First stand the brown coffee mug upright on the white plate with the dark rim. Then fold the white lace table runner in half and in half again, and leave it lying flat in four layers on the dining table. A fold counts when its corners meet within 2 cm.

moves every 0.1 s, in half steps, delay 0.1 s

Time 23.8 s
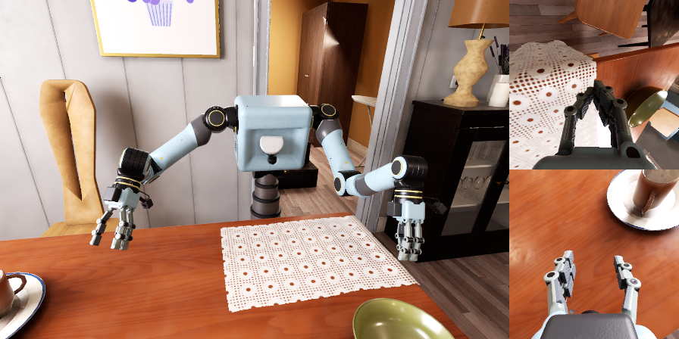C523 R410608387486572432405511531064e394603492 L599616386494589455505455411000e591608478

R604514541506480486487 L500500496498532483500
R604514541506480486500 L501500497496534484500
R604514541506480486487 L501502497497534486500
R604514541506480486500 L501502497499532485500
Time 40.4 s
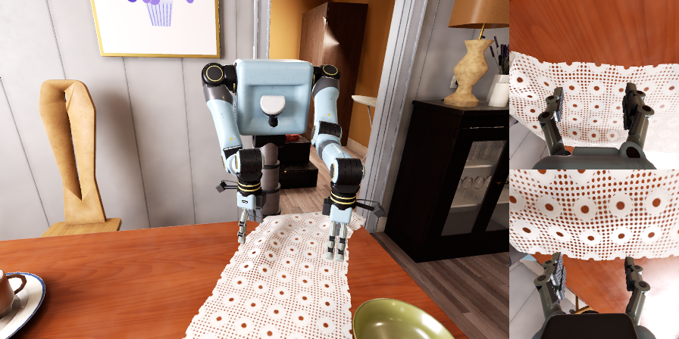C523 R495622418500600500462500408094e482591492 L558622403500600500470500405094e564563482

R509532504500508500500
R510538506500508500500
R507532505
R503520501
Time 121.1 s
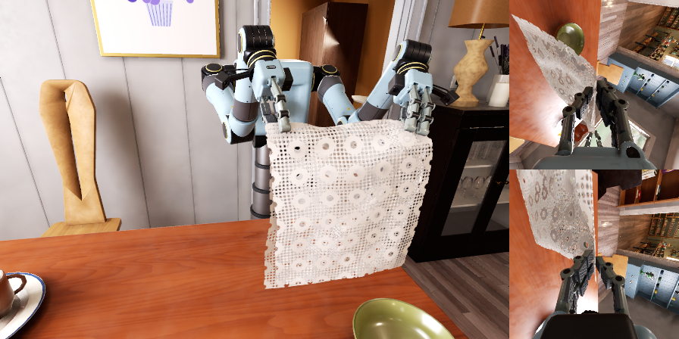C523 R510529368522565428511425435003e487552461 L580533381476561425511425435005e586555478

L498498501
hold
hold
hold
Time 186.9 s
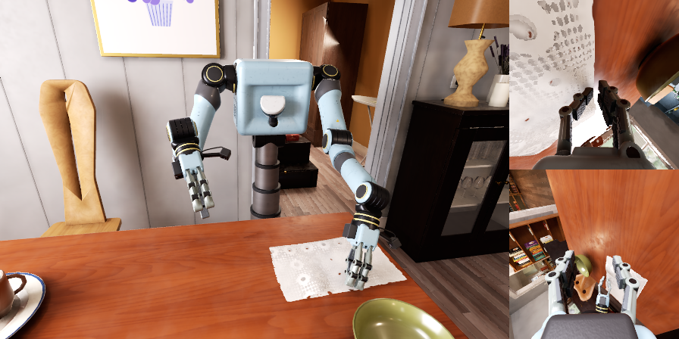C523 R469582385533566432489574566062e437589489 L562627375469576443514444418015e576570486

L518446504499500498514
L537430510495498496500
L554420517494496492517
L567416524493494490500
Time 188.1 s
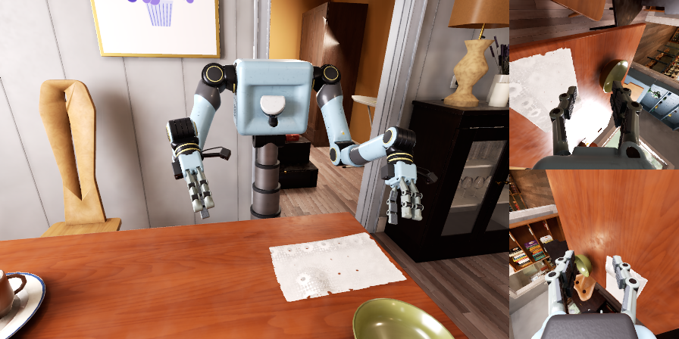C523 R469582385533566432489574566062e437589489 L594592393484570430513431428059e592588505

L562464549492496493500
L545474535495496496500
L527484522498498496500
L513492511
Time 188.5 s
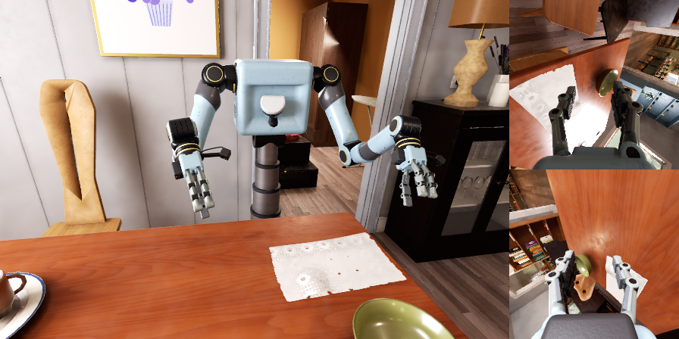C523 R469582385533566432489574566062e437589489 L608584404491566425511426433062e604590513

hold
hold
L500500500
hold
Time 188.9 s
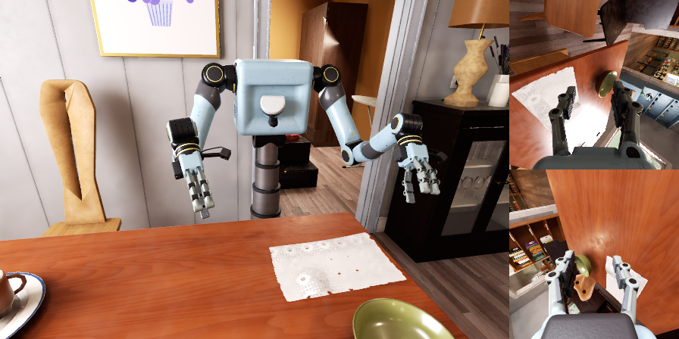C523 R469582385533566432489574566062e437589489 L610582406492566425511426434062e606590514

hold
hold
hold
hold
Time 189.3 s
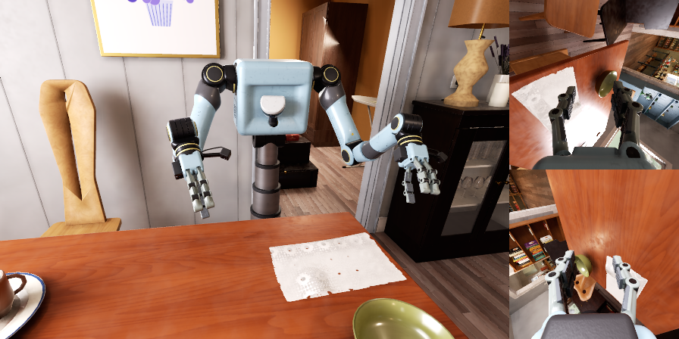C523 R469582385533566432489574566062e437589489 L610582406492566425511426434062e606590514

hold
hold
hold
hold
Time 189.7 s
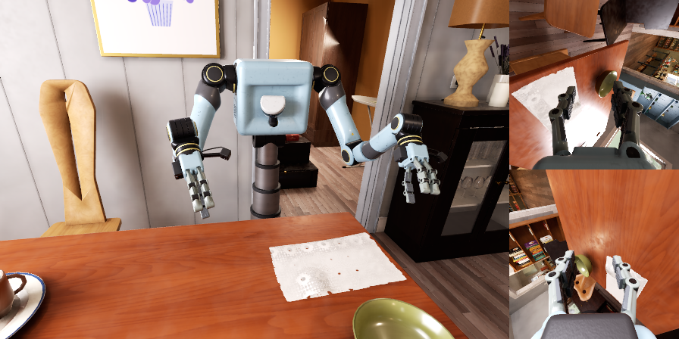C523 R469582385533566432489574566062e437589489 L610582406492566425511426434062e606590514

done
